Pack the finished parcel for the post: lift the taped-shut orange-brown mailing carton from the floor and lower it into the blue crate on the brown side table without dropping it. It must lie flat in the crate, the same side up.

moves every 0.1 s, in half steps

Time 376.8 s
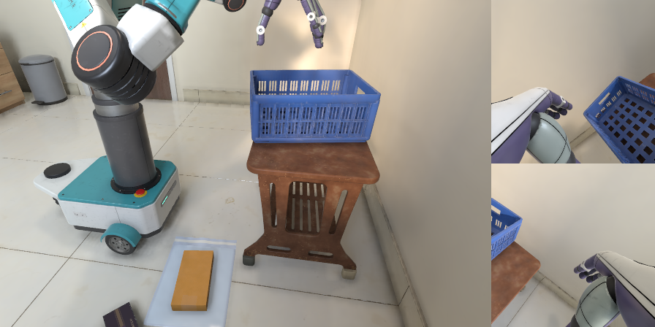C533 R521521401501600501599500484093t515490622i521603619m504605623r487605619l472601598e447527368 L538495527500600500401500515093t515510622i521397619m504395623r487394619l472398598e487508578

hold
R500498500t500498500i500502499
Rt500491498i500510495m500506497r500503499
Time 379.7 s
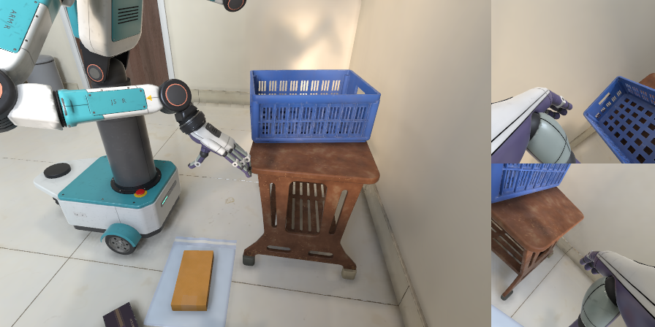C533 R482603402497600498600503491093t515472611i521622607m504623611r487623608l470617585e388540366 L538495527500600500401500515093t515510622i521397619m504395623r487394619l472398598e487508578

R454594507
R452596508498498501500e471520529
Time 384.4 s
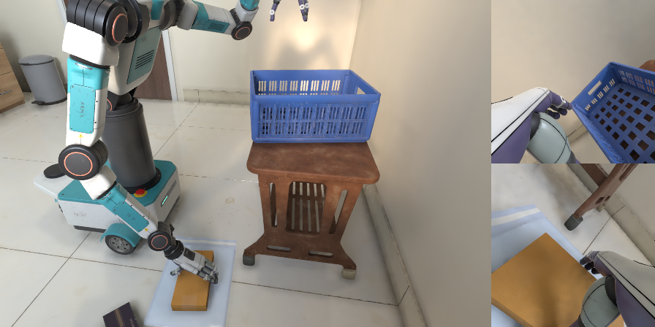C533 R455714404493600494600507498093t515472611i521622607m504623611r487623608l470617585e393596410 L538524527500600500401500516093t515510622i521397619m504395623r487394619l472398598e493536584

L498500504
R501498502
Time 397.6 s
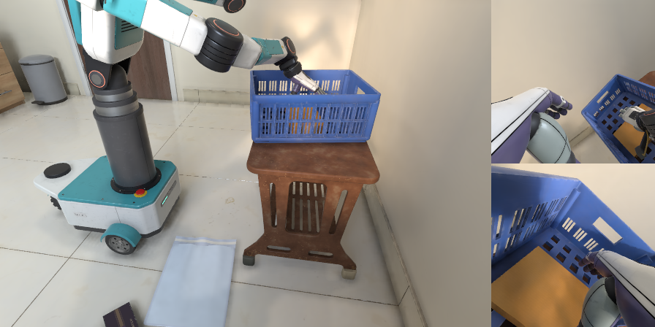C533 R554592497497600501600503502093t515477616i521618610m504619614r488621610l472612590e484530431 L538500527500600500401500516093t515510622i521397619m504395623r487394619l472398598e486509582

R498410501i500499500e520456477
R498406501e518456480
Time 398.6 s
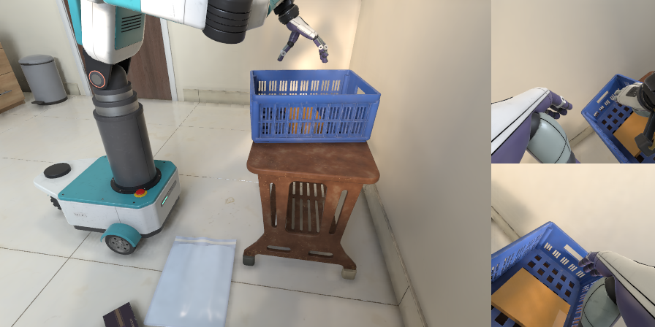C533 R547552494497600501600503502093t515475615i521617610m504619614r487619611l471614589e490512418 L538500527500600500401500516093t515510622i521397619m504395623r487394619l472398598e486509582

R493494497
hold
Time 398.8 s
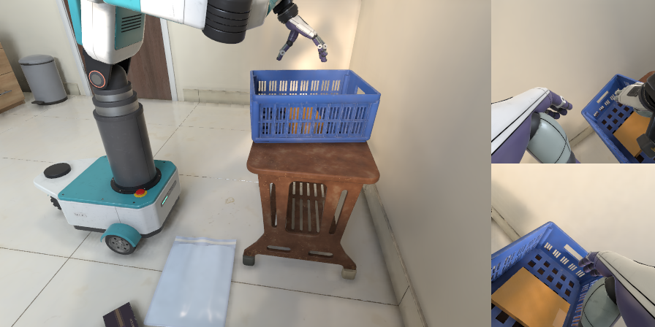C533 R546551494497600501600503502093t515475615i521617610m504619614r487619611l471614589e490512418 L538500527500600500401500516093t515510622i521397619m504395623r487394619l472398598e486509582

hold
hold
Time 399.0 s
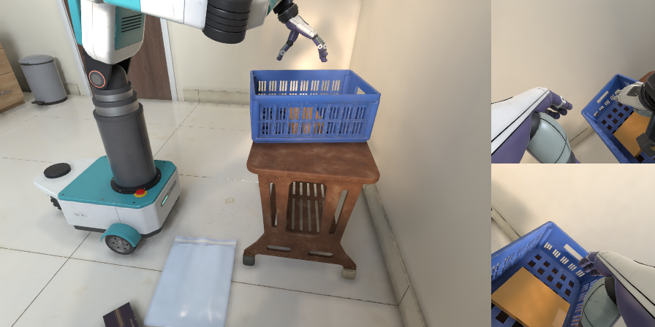C533 R546551494497600501600503502093t515475615i521617610m504619614r487619611l471614589e490511418 L538500527500600500401500516093t515510622i521397619m504395623r487394619l472398598e486509582

hold
hold
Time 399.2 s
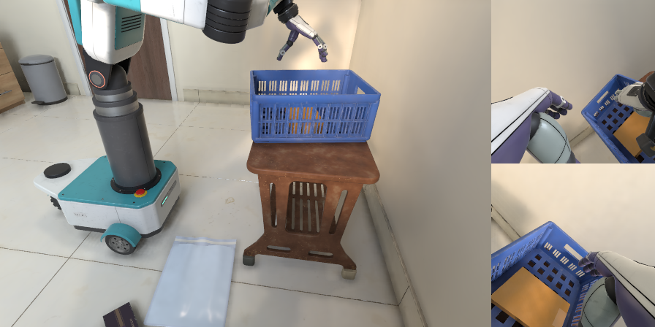C533 R546551494497600501600503502093t515475615i521617610m504619614r487619611l471614589e490511418 L538500527500600500401500516093t515510622i521397619m504395623r487394619l472398598e486509582

hold
hold
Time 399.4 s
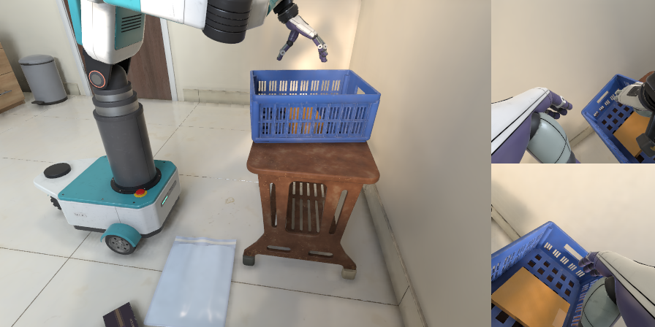C533 R546551494497600501600503502093t515475615i521617610m504619614r487619611l471614589e490511418 L538500527500600500401500516093t515510622i521397619m504395623r487394619l472398598e486509582

hold
hold
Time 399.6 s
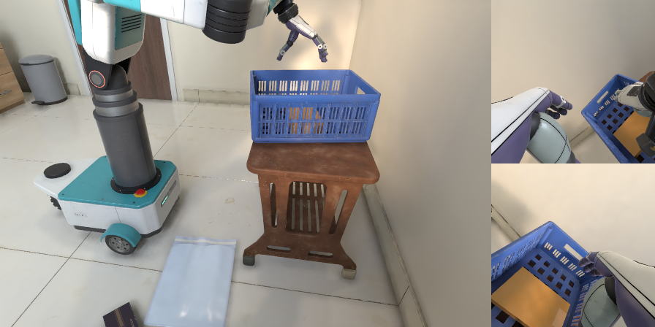C533 R546551494497600501600503502093t515475615i521617610m504619614r487619611l471614589e490511418 L538500527500600500401500516093t515510622i521397619m504395623r487394619l472398598e486509582

done
